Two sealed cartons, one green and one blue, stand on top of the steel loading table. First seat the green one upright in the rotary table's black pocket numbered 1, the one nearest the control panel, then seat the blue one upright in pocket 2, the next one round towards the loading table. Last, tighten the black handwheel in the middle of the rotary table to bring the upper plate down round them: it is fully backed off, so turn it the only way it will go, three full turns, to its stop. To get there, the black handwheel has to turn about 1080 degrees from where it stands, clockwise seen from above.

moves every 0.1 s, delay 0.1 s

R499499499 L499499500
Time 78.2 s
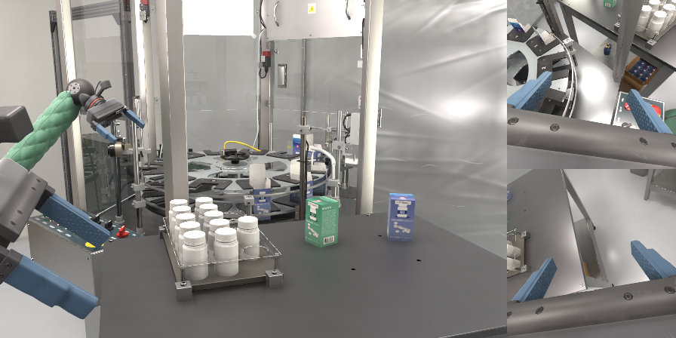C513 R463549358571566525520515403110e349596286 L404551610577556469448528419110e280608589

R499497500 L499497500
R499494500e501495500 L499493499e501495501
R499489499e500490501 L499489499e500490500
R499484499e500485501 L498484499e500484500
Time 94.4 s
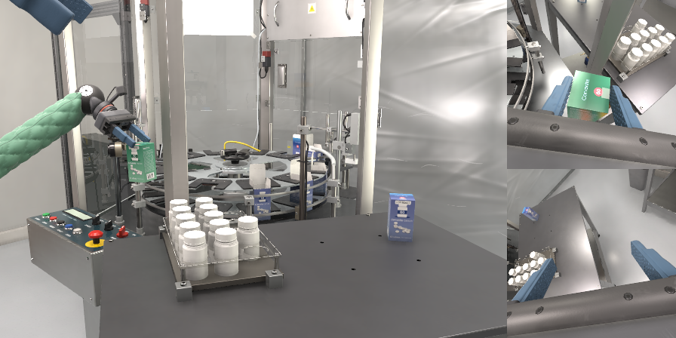C513 R463490357571566525520515403110e349537286 L420554584578554470464499407054e292580526

L504497545501481500500e520506496
L505497541501481501500e530508491
L505499539500481502500e532508490
L505499537500481502500
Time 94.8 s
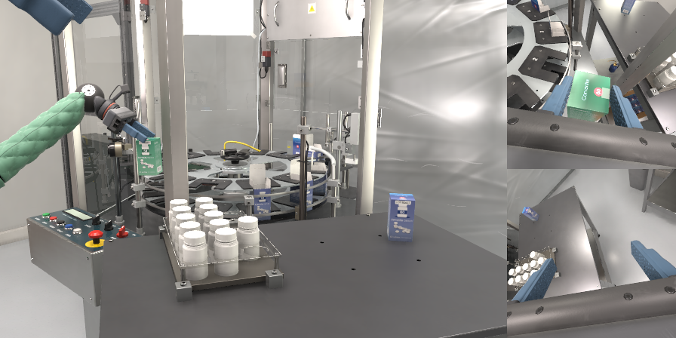C513 R463490357571566525520515403110e349537286 L422554602583555493492500400054e303582523

L505499536500481502500
L504500534500481501500
L504501533500481501500
L504502532500481501500
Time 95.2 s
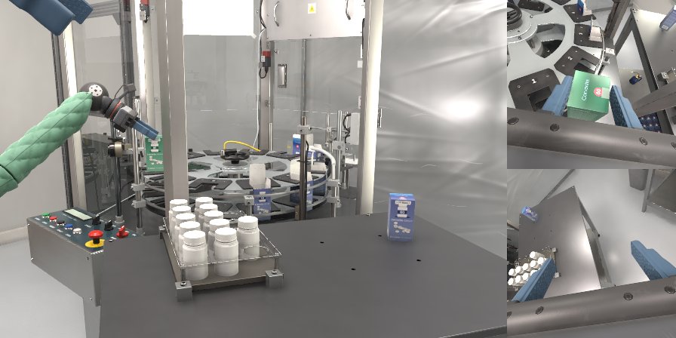C513 R463490357571566525520515403110e349537286 L424554617581557516520499402054e313584521

L504504530500481502500
L503505530500480501500e539503485
L503506529500481500500e554502475
L502508528500481500500e562499470
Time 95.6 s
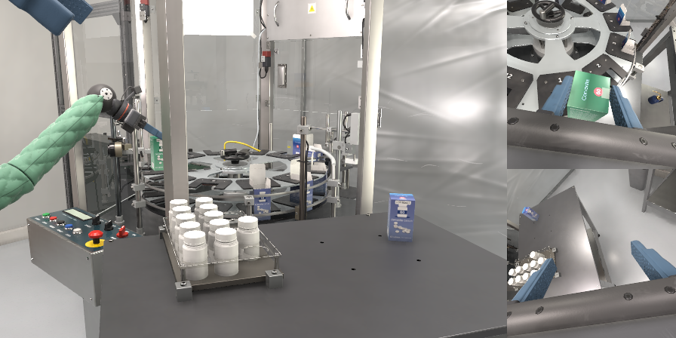C513 R463490357571566525520515403110e349537286 L425557630572558538547499411054e330585515

L502509527500481501500e566494468
L501510523500482500500e556492473
L500509518501485500500e547492477
L499507515501489500500e541492480
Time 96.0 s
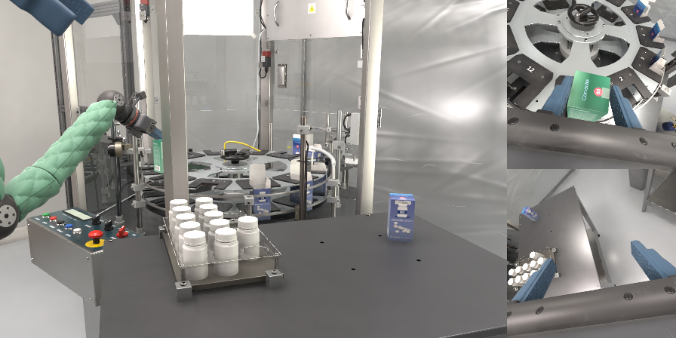C513 R463490357571566525520515403110e349537286 L425562640560558555567500426054e353583504

L500505510500492500500e533491486
L500502505e520494491
hold
hold
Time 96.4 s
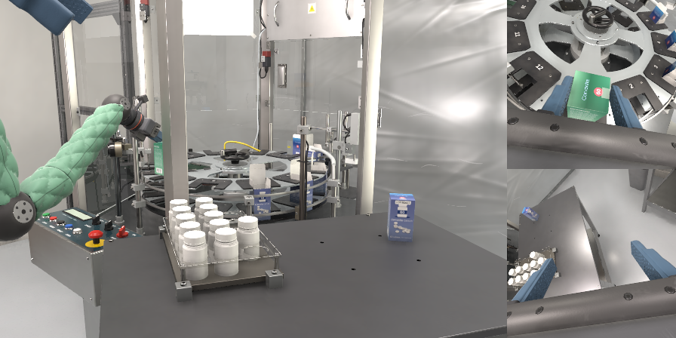C513 R463490357571566525520515403110e349537286 L425564643556558559572500431054e361581500

L500499501
hold
hold
L499500501
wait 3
L498505500501499499500
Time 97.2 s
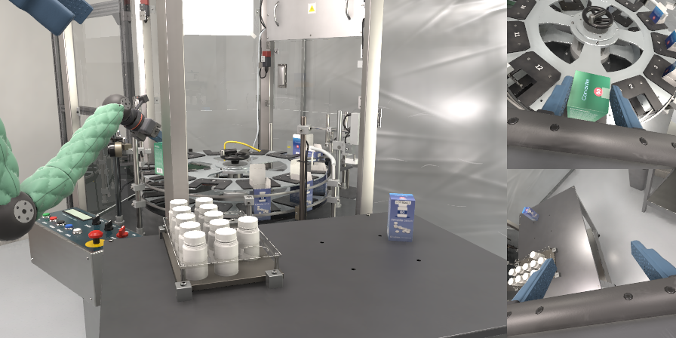C513 R463490357571566525520515403110e349537286 L425564643556558559572500431054e361581500

L497509498
L497509498
L498507500
L499507501
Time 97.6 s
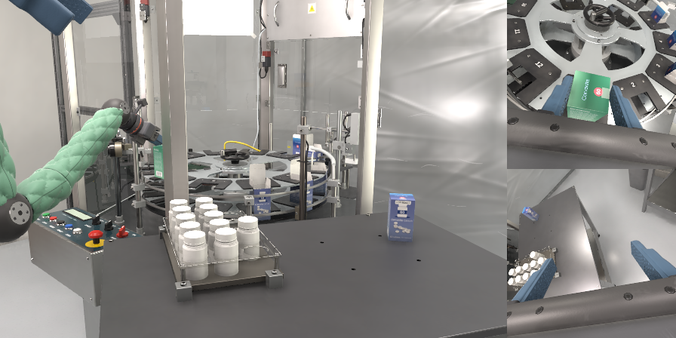C513 R463490357571566525520515403110e349537286 L424567642556557560573500432054e360581497

L499510501
L499519501e494501495
L499528501e482504497
L499533501e480504497
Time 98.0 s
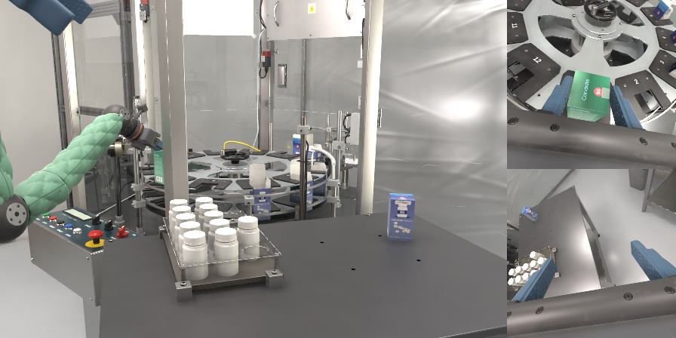C513 R463490357571566525520515403110e349537286 L425574642556557560573500432054e355582496

L499535501e477504499
L499531501e481504500
L499523501e491502499
L499516501e497500497
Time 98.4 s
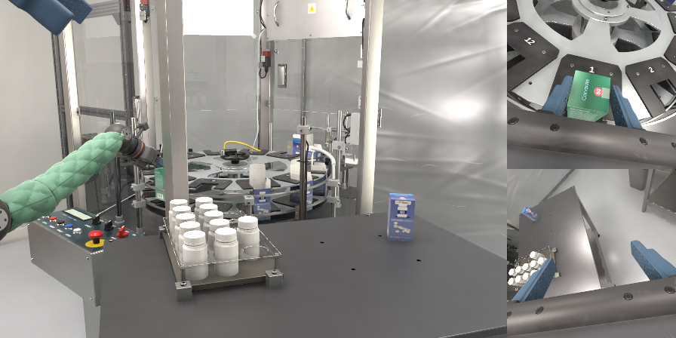C513 R463490357571566525520515403110e349537286 L425588642556557560573500432054e347583496

L499510501e500500498
L499505501e501500498
L499503500e501500498
hold
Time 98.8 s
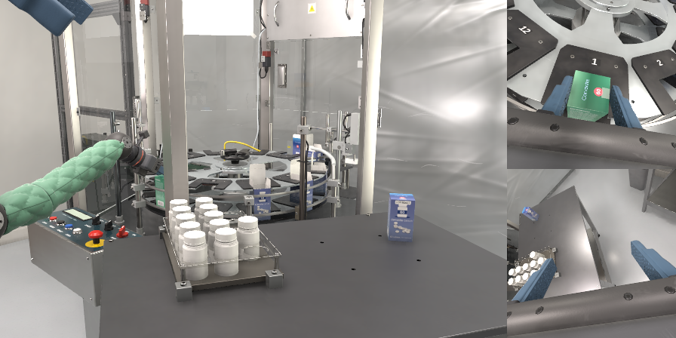C513 R463490357571566525520515403110e349537286 L425593642556557560573500432054e346583495

L499500501
hold
L499500501
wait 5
L499500500500500500525
hold
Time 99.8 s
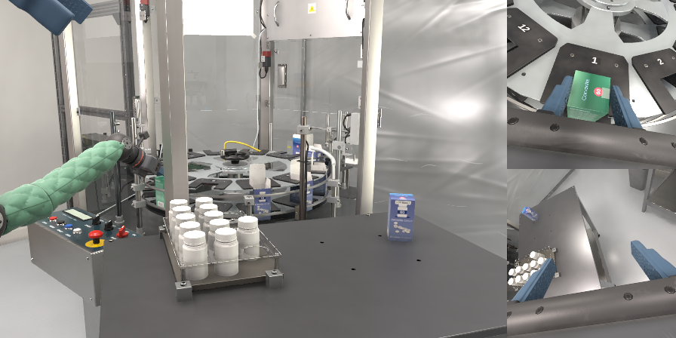C513 R463490357571566525520515403110e349537286 L425593642556557560573500432054e346583495

L499499501
hold
hold
hold
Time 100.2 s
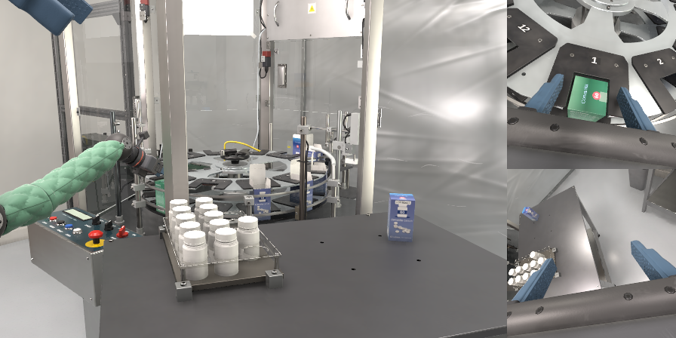C513 R463490357571566525520515403110e349537286 L425593642556557560573500432079e346583495

Le495501502
Le483503508
Le475504513
Le473504515
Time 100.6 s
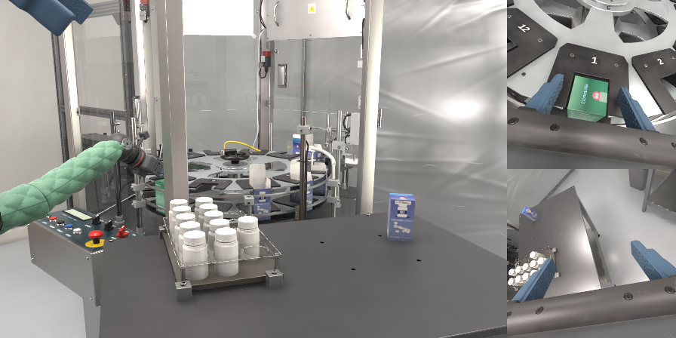C513 R463490357571566525520515403110e349537286 L425593642556557560573500432079e339584499

Le472503516
Le473502517
L499499501e477501515
L499493501e495500505
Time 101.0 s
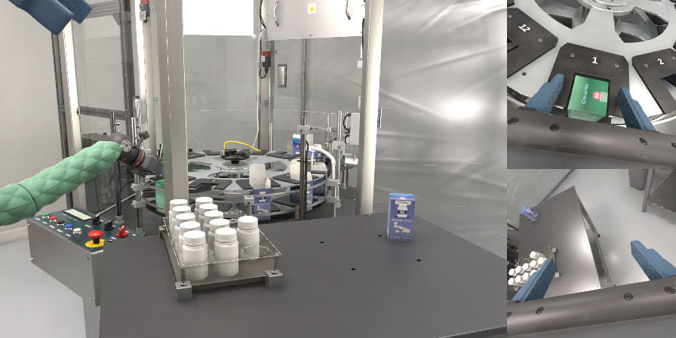C513 R463490357571566525520515403110e349537286 L425593642556557560573500432079e327585506

L499487497e505500497
L502486481500506499500
L503489465501512499500
L501489454500515499500e462498493
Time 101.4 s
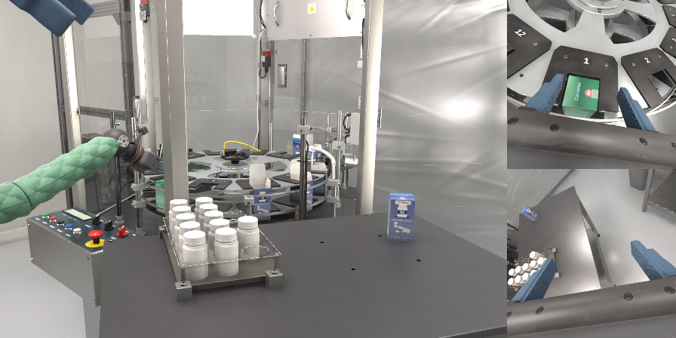C513 R463490357571566525520515403110e349537286 L426588634561556555567500426079e322585503

L499488449500517499500e455496496
L498488447500519499500e452494499
L497489448500519500500e456493501
L496489448500519500500e450491510
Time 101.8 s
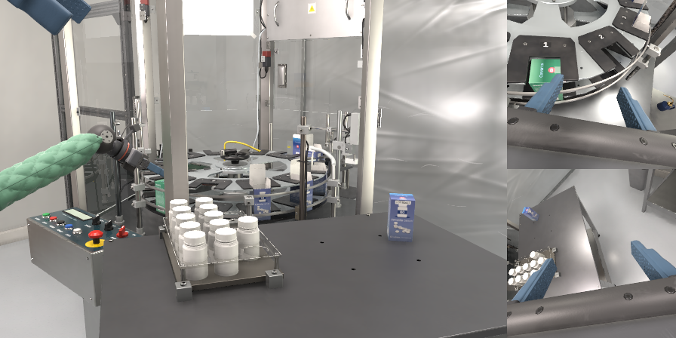C513 R462490357571566525520515403110e349537286 L425582610574556538545501411079e302583501

L496489449499519500500e449489516
L495489448499519500500e456488513
L494489447499519500500e462488510
L494488445500519500500e466489510
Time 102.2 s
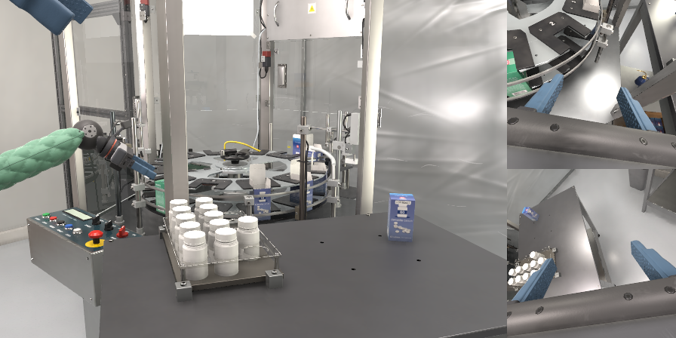C513 R463490357571566525520515403110e349537286 L424578587581557516519500402079e282578505

L495488444500519500500e470489511
L497489445499519500500e476491512
L499489445499518501500e483492513
L503490446500517501500
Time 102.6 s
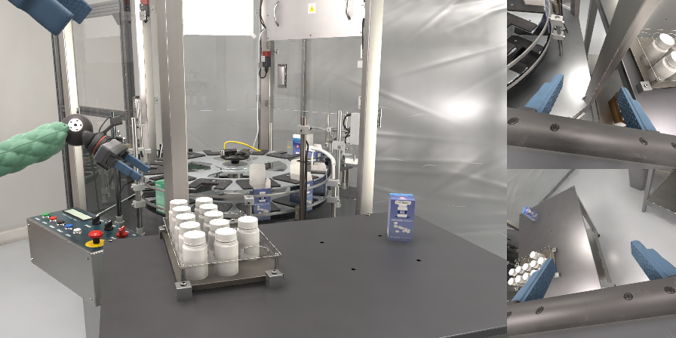C513 R463490357571566525520515403110e350537286 L423573562582558494492501400079e271573509

L508491447500517500500
L514492448499515500500
L520492451499513500500
L527494455500511500500e528511507
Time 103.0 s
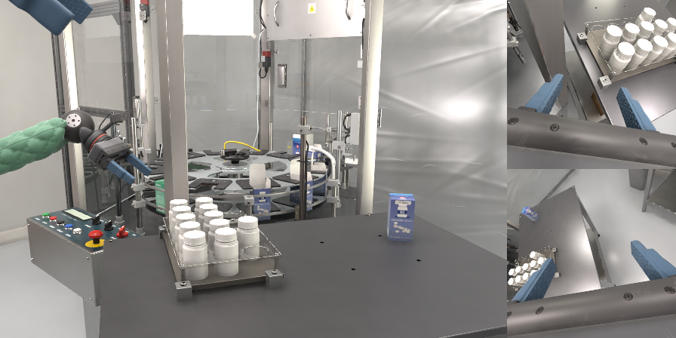C513 R463490357571566525520515403110e350537286 L430570540578558477471501404079e274575511

L533495458500510500500
L537496466499507500500
L541496471499505500500
L544497476500504500500
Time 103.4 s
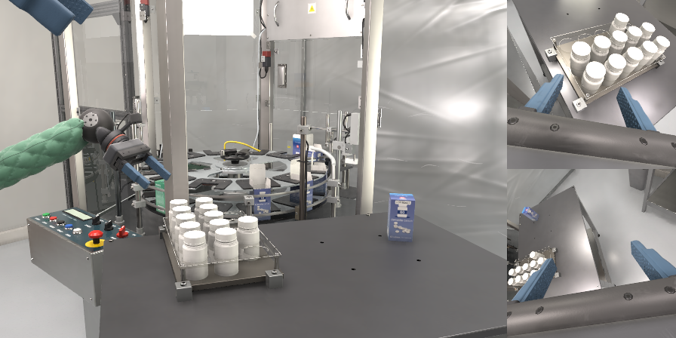C513 R463490357571566525520515403110e350537286 L447568523575558468460500408079e292581512

L546497480e552511497
L548497484e553509496
L549498488499500499500e554508495
L550498492e554505495
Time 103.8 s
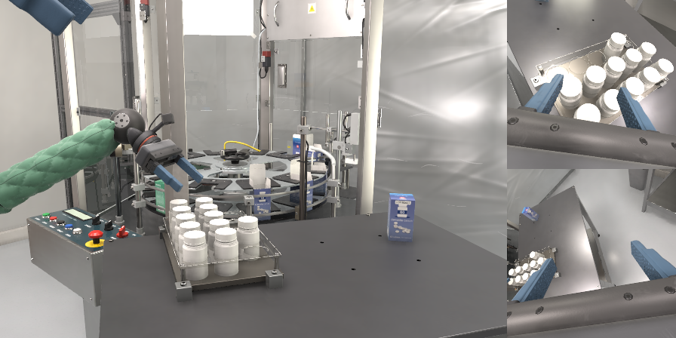C513 R463490357571566525520515403110e350537286 L469568516574558466459500409079e314585511

L551498496500499500500e555502496
L551497498500498500500e554500497
L551498501500498499500e552499497
L551497504500498499500e552496498
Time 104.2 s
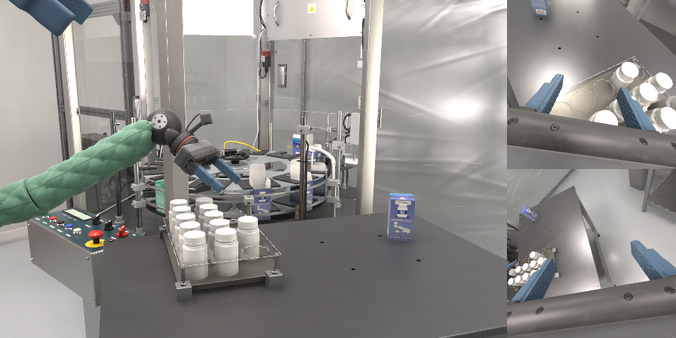C513 R463490357571566525520515403110e349537286 L492568515575557467460500408079e337585510

L550497505500497500500e551493499
L551497507500497500500e551491499
L550498508500497500500e549490500
L551497509500496500500e550488501
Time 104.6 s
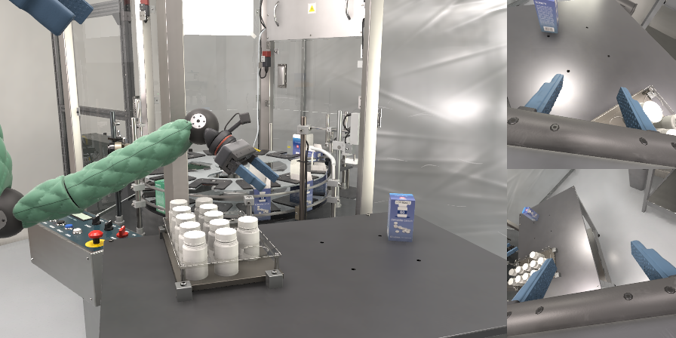C513 R463490357571566525520515403110e349537286 L516567517576557470464500407079e358582510

L549497509501496499500e548487501
L550497510501497499500e548485501
L550497511500496500500e548482501
L550497511500496500500e548479502
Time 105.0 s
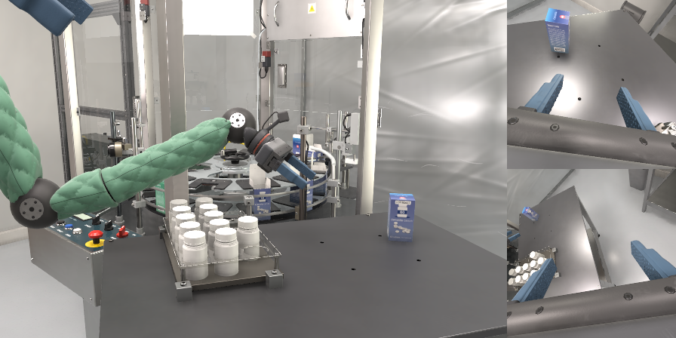C513 R463490357571566525520515403110e349537286 L539567521578557474469500405079e378575512

L551497511500496500500e548477502
L550498512500496500500e547476502
L549497511500496499500e546474502
L549497511500496499500e546471503
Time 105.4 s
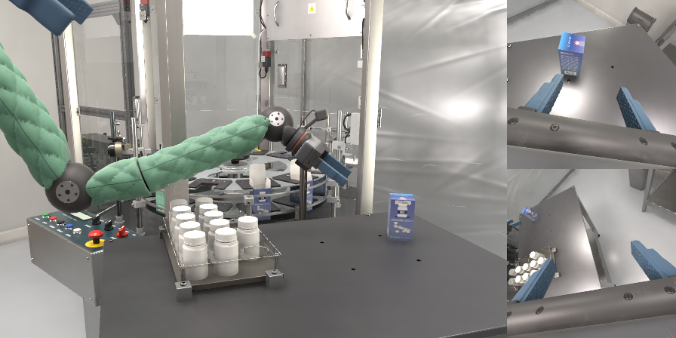C513 R463490357571566525520515403110e349537286 L562566525579557478473500404079e398566513

L550497510500495500500e548467503
L544498509500496500500
L537498507500497500500
L528498506500497500500
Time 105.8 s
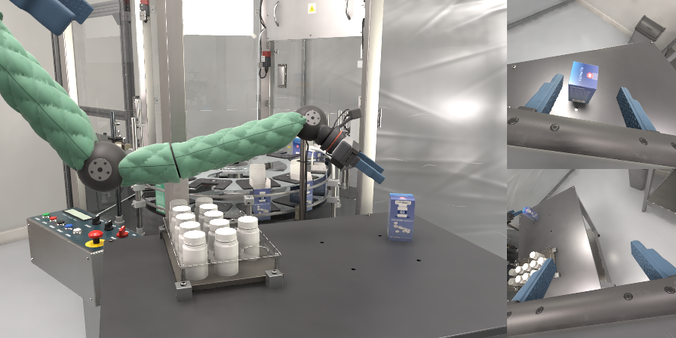C513 R463490357571566525520515403110e349537286 L582566529580557482479500402079e415553515

L519498504
L509499503
L501499502500499500500
hold
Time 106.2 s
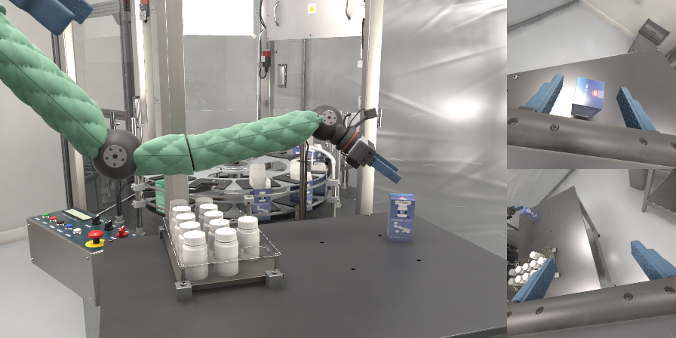C513 R463490357571566525520515403110e349537286 L588566530580557484481500402079e420549515

hold
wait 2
L499498501
L499498502
hold
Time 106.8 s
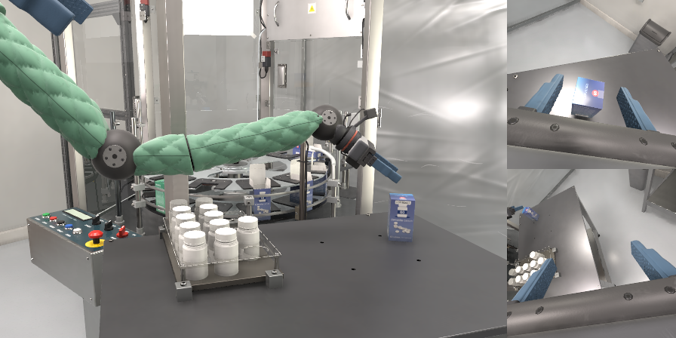C513 R463490357571566525520515403110e349537286 L588566530580557484481500402079e420549515

hold
hold
L503505498
L508513496
L509518496500500499500
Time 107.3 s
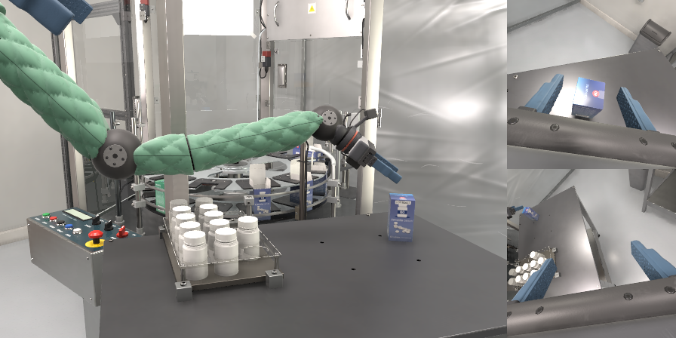C513 R463490357571566525520515403110e349537286 L589568529580557484481500402079e421547515

L507520498
L503517499
L500512500e508492505
L499508501
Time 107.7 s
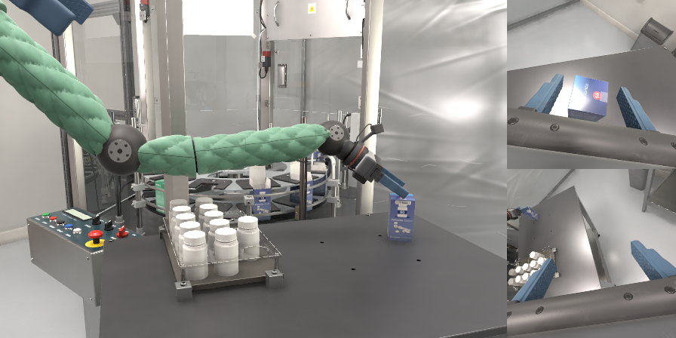C513 R463490357571566525520515403110e349537286 L592576528581557484481500402079e422546515

L498504501
hold
hold
hold
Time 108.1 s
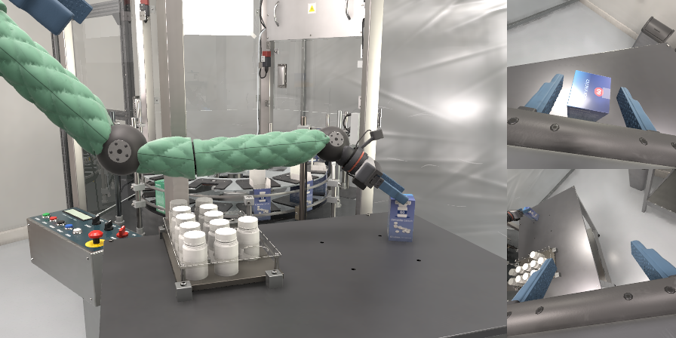C513 R463490357571566525520515403110e349537286 L592579528581557484481500402079e422546515

hold
L499498501500500500471
hold
hold
hold
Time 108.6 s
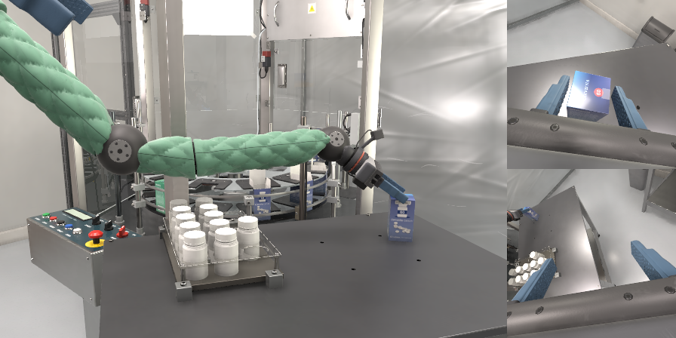C513 R463490357571566525520515403110e349537286 L592579528581557484481500402055e422546515

L499497501
L499489501
L499478501500500500495
L498465501
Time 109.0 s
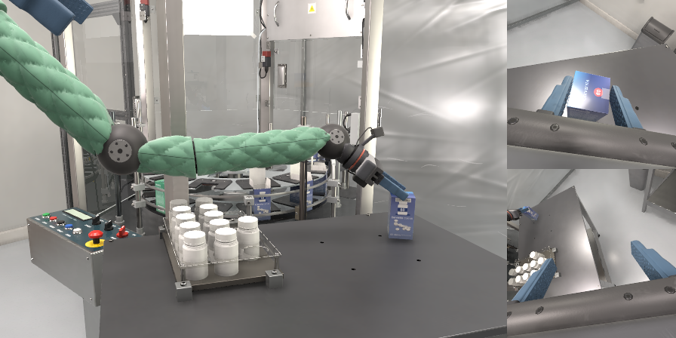C513 R463490357571566525520515403110e349537286 L592574528581557484481500402055e423546515

L498456501
L499453501e511489502
L499456501
L499463501
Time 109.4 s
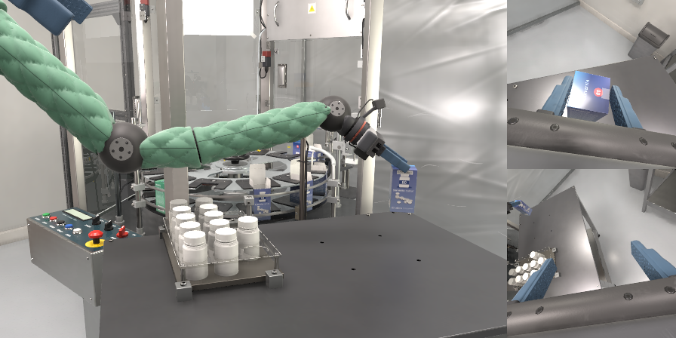C513 R463490357571566525520515403110e349537286 L592555528581557485481500402054e424544515

L499473501
L499485501
hold
hold
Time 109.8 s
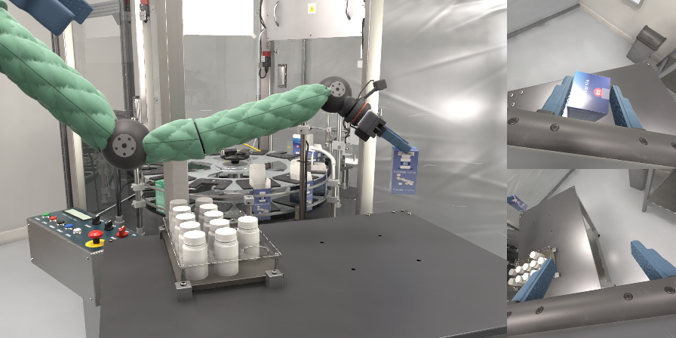C513 R463490357571566525520515403110e349537286 L592549528581557484481500402054e426543514

hold
L486498498500501500500
L471497494500503500500
L458498491500504500500e475525498
L452497490500505500500e470527498
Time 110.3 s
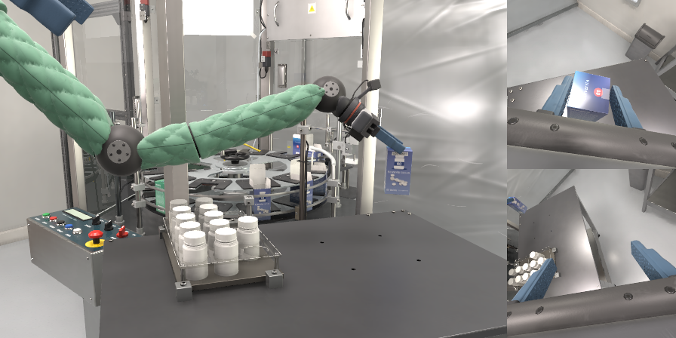C513 R463490357571566525520515403110e349537286 L584548526580557482478500402054e417551513

L448498489499505500500e467527497
L448498488499505500500e467525497
L448499488500506500500e466524498
L449499489500507500500e468521498
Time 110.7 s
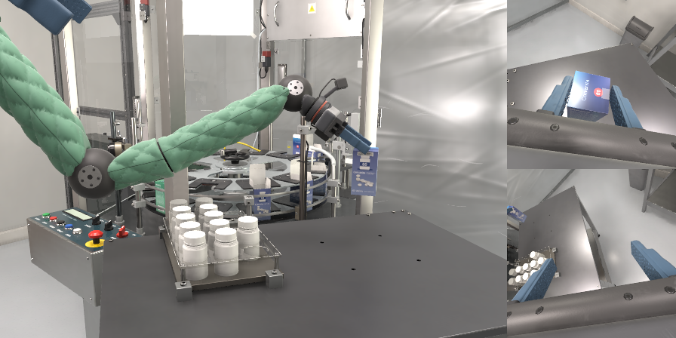C513 R463490357571566525520515403110e349537286 L562548520579557477471500404054e401564511

L447499489499507500500e466520499
L449499489499506500500e467518500
L447499489500506500500e466517500
L447498490500507500500e466516501
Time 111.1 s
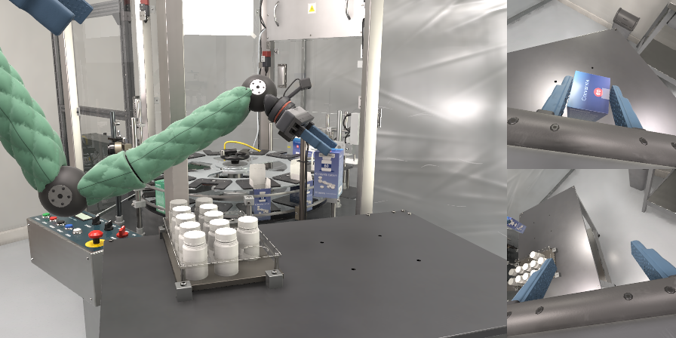C513 R463490357571566525520515403110e349537286 L539548514576557470463500407054e384573510

L447498491500507500500e466514502
L448499492500507500500e466513503
L448499493499506500500e465512503
L447499495499506500500e464511504
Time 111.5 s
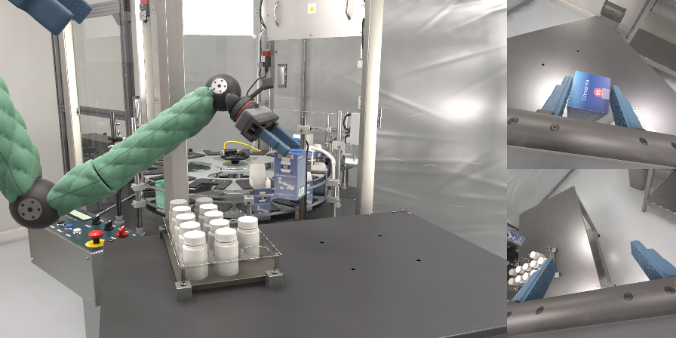C513 R463490357571566525520515403110e349537286 L516547510573557462454501411054e367579511

L446499496500506501500e463510505
L447500498500506501500
L447500500500506500500
L447500502499505500500
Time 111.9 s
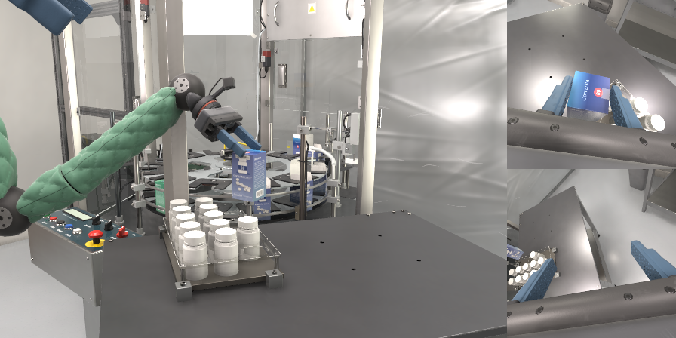C513 R463490357571566525520515403110e349537286 L493547507569558457446500416054e348584513

L447500505499504500500e458505507
L448500508500503500500e458503510
L448501513500502500500
L448501516
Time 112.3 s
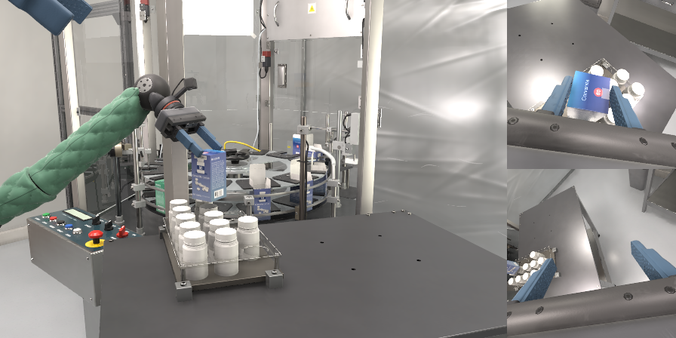C513 R463490357571566525520515403110e349537286 L470547509567558453442500418054e327585515

L451501520
L453502523500500501500
L455503527500499501500
L457504531500498500500
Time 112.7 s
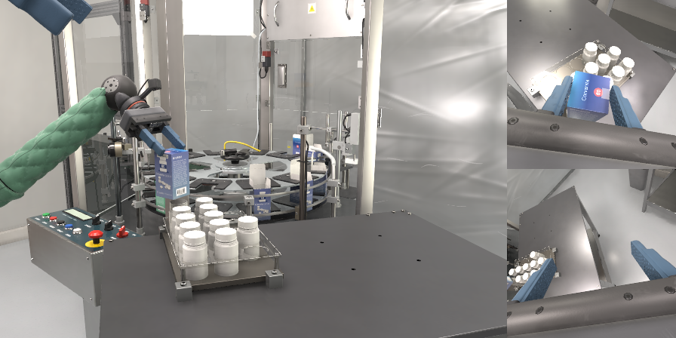C513 R463490357571566525520515403110e349537286 L449548518567558453442500418054e307584518

L460504535500496500500
L464504538500495500500
L468505542500495500500
L472505544500494500500
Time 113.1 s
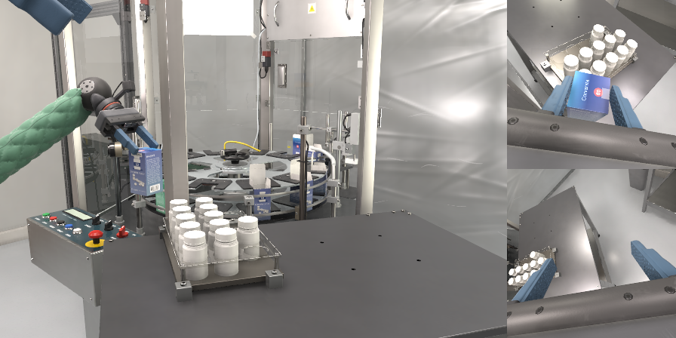C513 R463490357571566525520515403110e349537286 L432550533569558457447500415054e289580520

L478506548500493500500
L485507551500493500500
L494508553500493500500
L502508552500493500500
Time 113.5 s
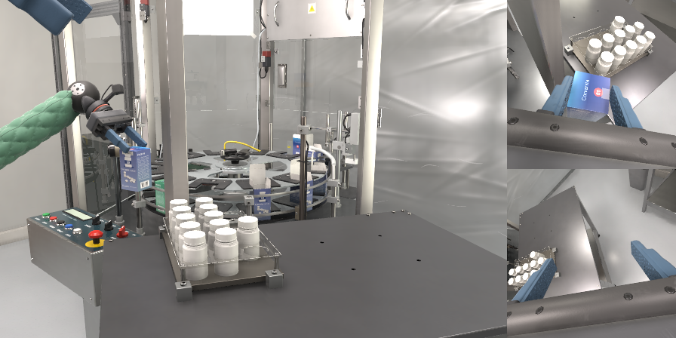C513 R463490357571566525520515403110e350537286 L423553554573558464456500410054e283577525

L511508552500494500500
L518508551501494500500
L523508547501494500500
L526507544500495500500
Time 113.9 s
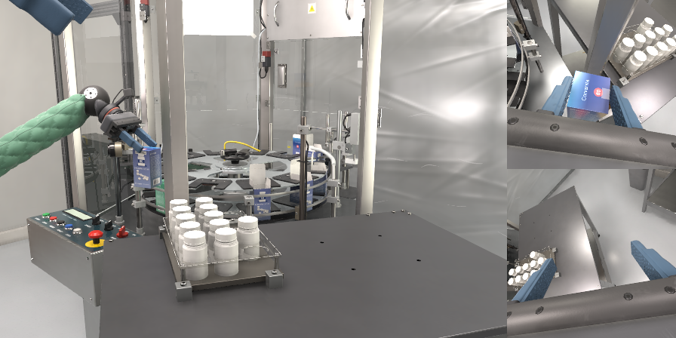C513 R463490357571566525520515403110e349537286 L429557576576558471464500407054e291578535

L529507543500495500500
L531507542500495500500
L533506540500495499500
L534506540500495499500
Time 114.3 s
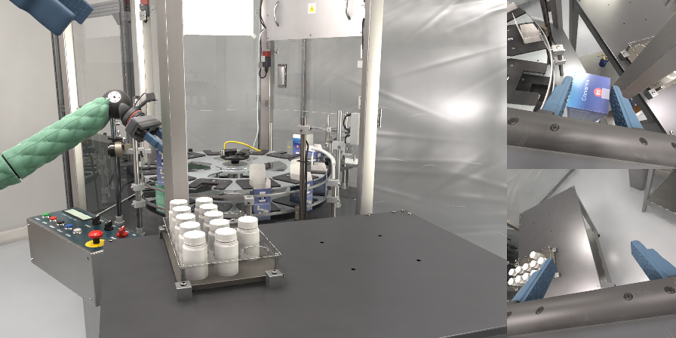C513 R463490357571566525520515403110e349537286 L442561595578558476471500404054e306579545

L529505534500496500500
L524503528500497500500
L519502521500498499500
L513501514501498499500
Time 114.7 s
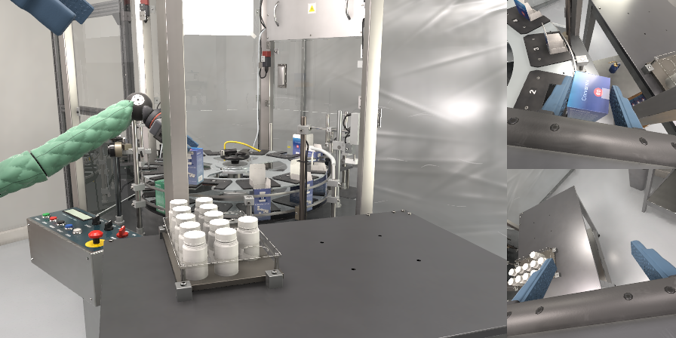C513 R463490357571566525520515403110e349537286 L455563610579557479475499403054e317578553

L506499507
hold
hold
hold
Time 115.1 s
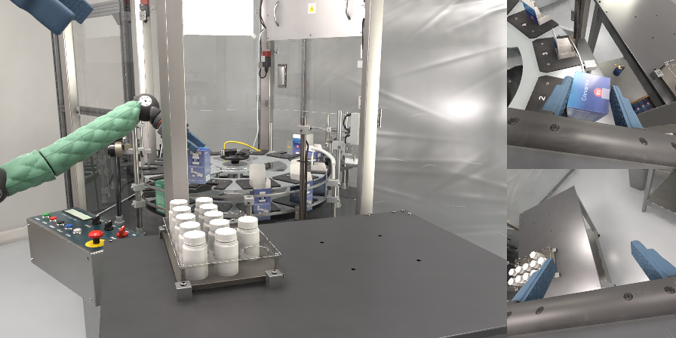C513 R463490357571566525520515403110e349537286 L457564612580557481477500403054e319578553

hold
hold
L505501509
L509502516
